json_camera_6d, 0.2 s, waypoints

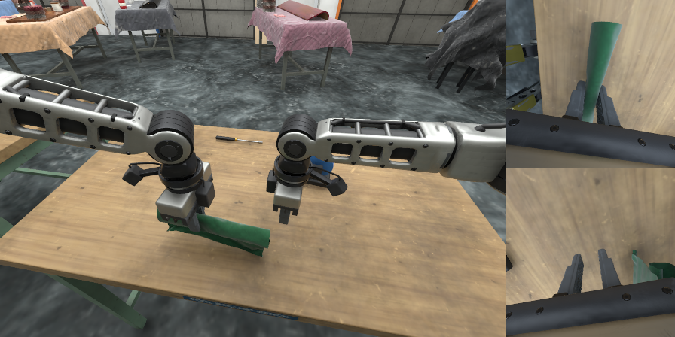R 73 102 491, 0 73 68, -25 66 -71, 24. L -116 109 446, 0 74 68, 25 -66 71, 18. Base. Camera 1326, 0 -73 -68
{"right": {"position": [0.073, 0.102, 0.491], "rotation": [0.968, 0.170, -0.185, -0.251, 0.658, -0.710], "gripper": 0.024}, "left": {"position": [-0.116, 0.109, 0.446], "rotation": [-0.969, -0.166, 0.183, 0.247, -0.655, 0.714], "gripper": 0.018}, "base": [0.000, 0.000, 0.000]}

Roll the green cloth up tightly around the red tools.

{"right": {"position": [0.073, 0.102, 0.491], "rotation": [0.968, 0.170, -0.184, -0.251, 0.658, -0.710], "gripper": 0.024}, "left": {"position": [-0.115, 0.113, 0.451], "rotation": [-0.969, -0.166, 0.183, 0.247, -0.654, 0.715], "gripper": 0.012}, "base": [0.000, 0.000, 0.000]}
